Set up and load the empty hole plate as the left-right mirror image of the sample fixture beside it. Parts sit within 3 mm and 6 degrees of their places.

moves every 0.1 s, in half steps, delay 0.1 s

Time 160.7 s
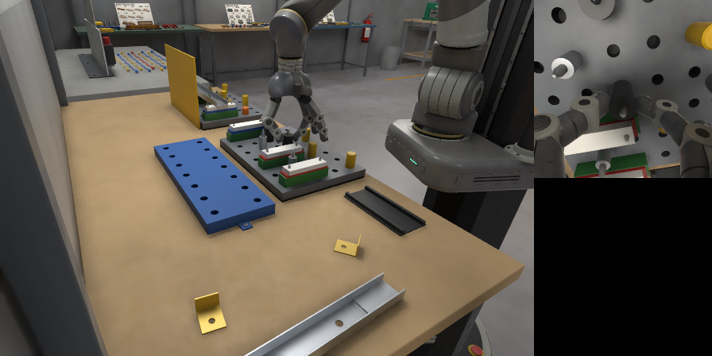C529 R518585466503600500596497527023t500475675i530594676m500522677r470595676e591456442

hold
hold
R500508500
R500518502
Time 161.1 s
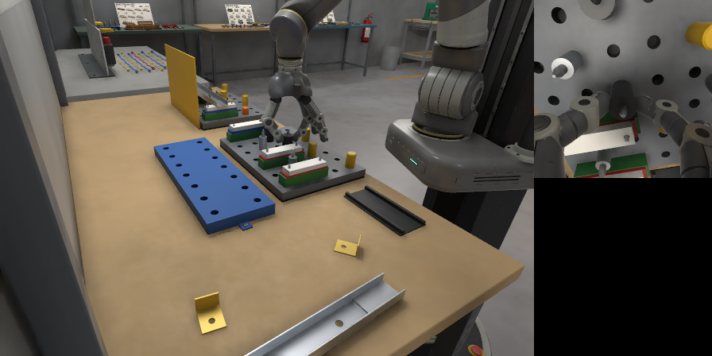C529 R518586466503600500596497527023t500475675i530594676m500522677r470595676e591456442

R500514502
hold
hold
R500500500
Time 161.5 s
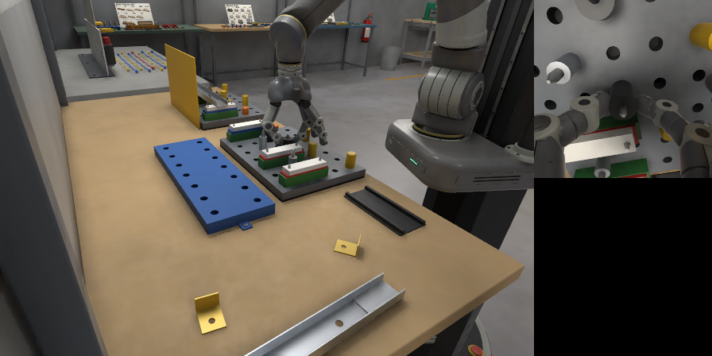C529 R518588466503600500596497527023t500475675i530594676m500522677r470595676e588457440

Rt500511496m500483494
R500500500t500504499m500494498
Rt500499500m500501500
Rt500498500m500502500
Rt500497500m500503500
Rt500496500m500503500
